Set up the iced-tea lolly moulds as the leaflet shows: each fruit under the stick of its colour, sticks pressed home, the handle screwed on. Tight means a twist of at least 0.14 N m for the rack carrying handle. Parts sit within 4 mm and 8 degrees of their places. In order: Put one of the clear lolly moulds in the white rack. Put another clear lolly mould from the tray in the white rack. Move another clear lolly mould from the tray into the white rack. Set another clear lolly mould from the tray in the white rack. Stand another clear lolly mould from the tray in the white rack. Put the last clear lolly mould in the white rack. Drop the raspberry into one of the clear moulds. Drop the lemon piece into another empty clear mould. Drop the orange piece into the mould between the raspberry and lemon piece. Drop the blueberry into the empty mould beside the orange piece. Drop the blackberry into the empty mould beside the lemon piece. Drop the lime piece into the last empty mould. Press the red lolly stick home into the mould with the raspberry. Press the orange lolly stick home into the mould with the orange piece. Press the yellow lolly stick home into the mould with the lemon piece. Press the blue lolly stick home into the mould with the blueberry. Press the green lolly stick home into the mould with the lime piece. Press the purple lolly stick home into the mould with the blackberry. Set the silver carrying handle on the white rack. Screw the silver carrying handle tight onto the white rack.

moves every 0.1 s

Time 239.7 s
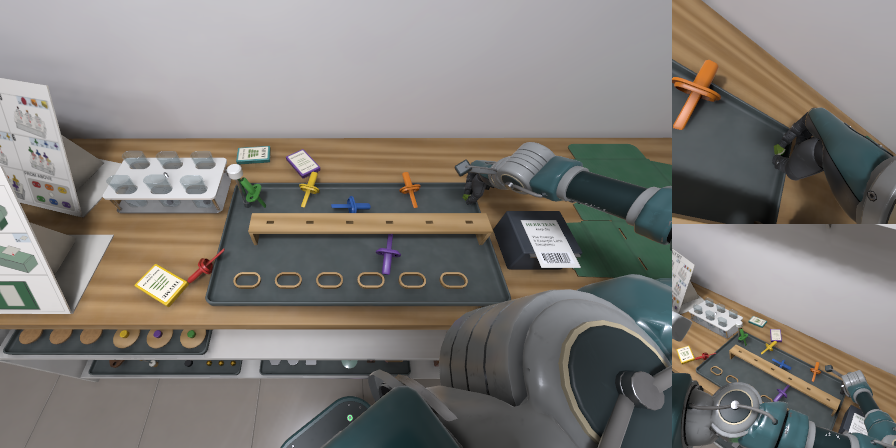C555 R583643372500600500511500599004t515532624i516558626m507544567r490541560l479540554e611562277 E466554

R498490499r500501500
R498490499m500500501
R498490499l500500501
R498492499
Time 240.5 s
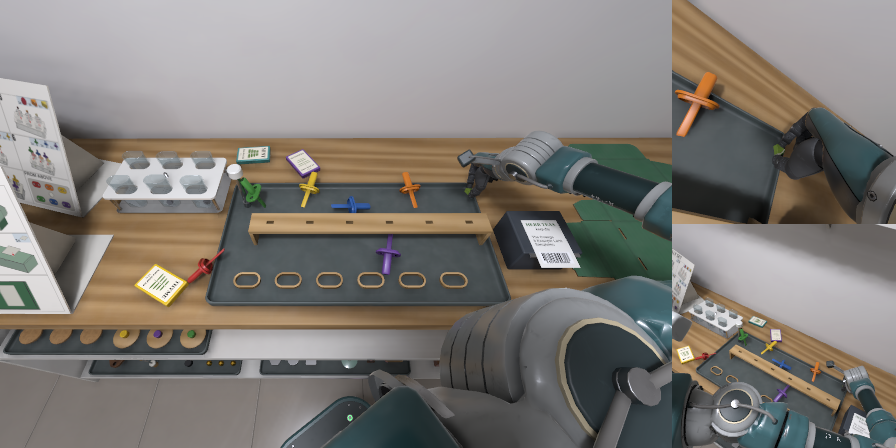C555 R582638373500600500510500599004t515532625i516558626m507544568r490542560l479540555e611561276 E466554

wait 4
R499500500
hold
hold
hold
R495490498
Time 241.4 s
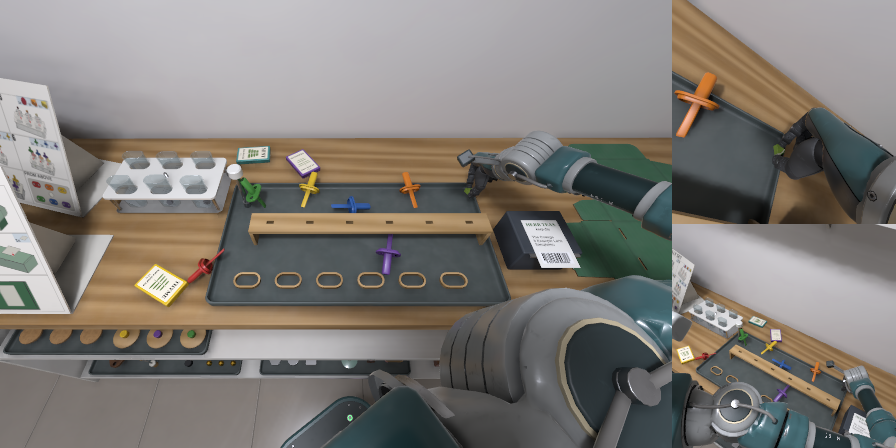C555 R582638373500600500510500599004t515532625i516558626m507544568r490542560l479540555e611561276 E466554

R490480497e501502495
R485469496e501502495
R480463495e500500498
R472468494499499501500e499499503
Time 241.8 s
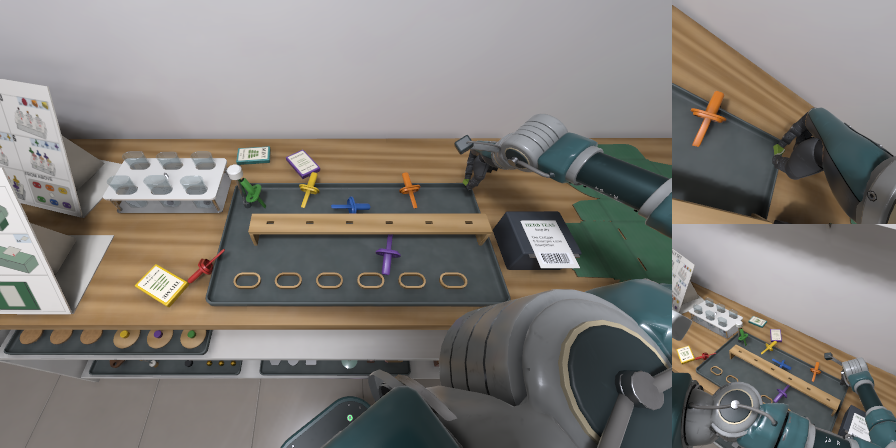C555 R577627372500600500511500599004t515532625i516558626m507544568r490542560l479540555e611562274 E466554

R465477494499499502500e498499508
R459486494499499503500e497498513
R456491495499498504500e496498516
R455493494499498505500
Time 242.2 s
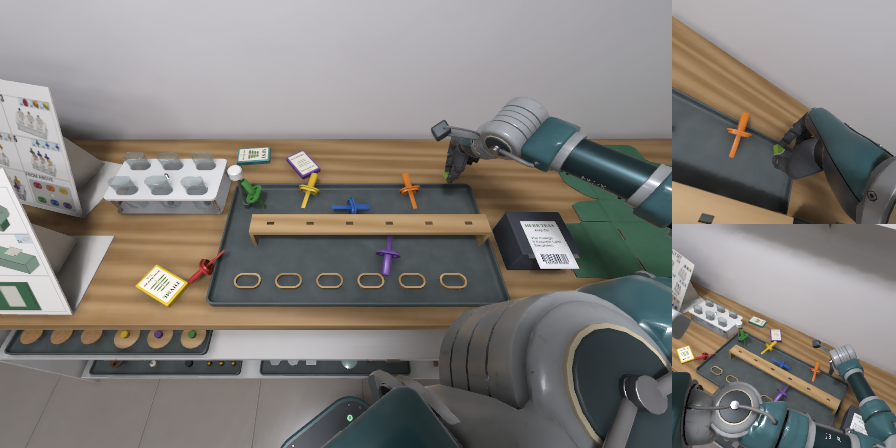C555 R561620370496600499509501600004t515532625i516558626m507544568r490542560l479540555e610562279 E466554

R455493493500498505500
R455493492500499504500
R454493492499499504500
R453493491499498504500e490496524
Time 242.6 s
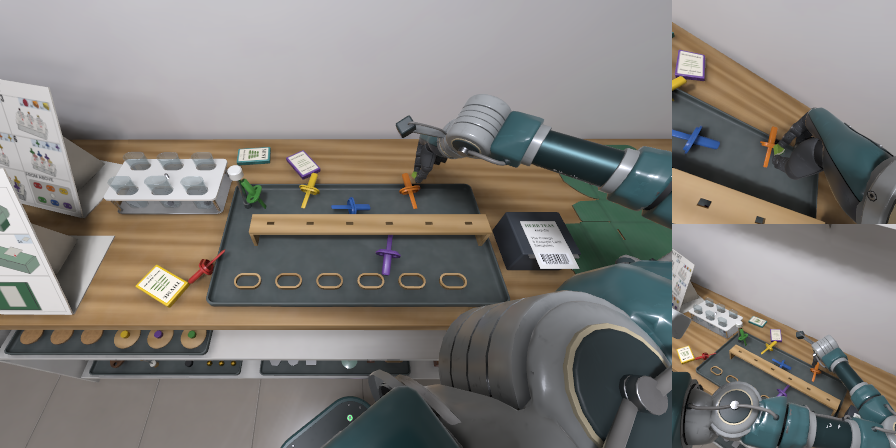C555 R542618367489599498507502600004t515532625i516558626m507544568r490542560l479540555e607559288 E466554

R453492490499498504500
R454493490499498505500
R455495491499498505500
R455495492500498504500
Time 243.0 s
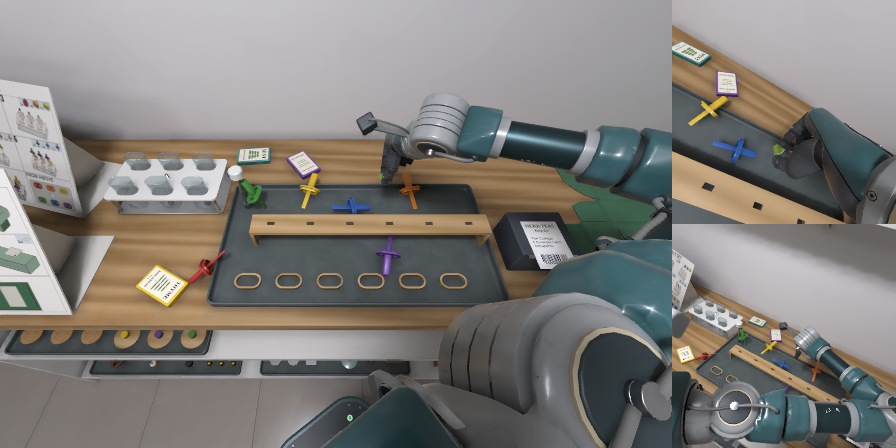C555 R522615364483598497504504600004t515532625i516558626m507544568r490542560l479540555e602556299 E466554

R454494492500499504500
R454493493499499505500
R454493494499498505500
R455495494500498504500
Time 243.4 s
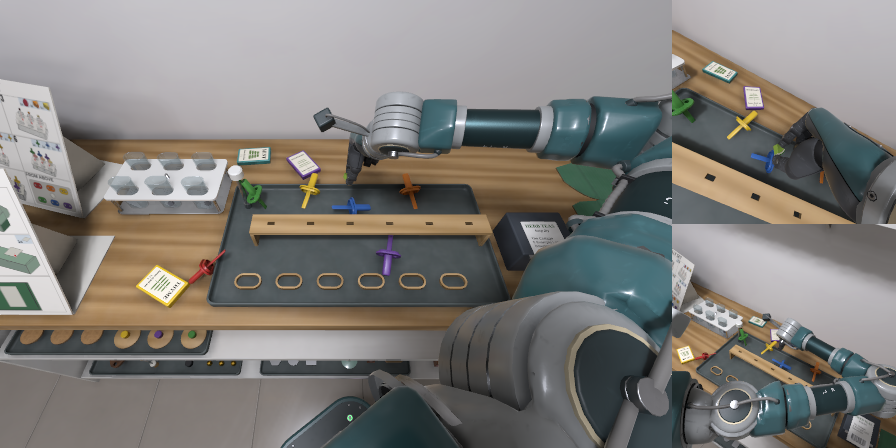C555 R503613361477597495501505600004t515532625i516558626m507544568r490542560l479540555e592551312 E466554

R456496493500498505500
R455496493500497505500
R455497493501497505500e470490523
R454497494501497506500
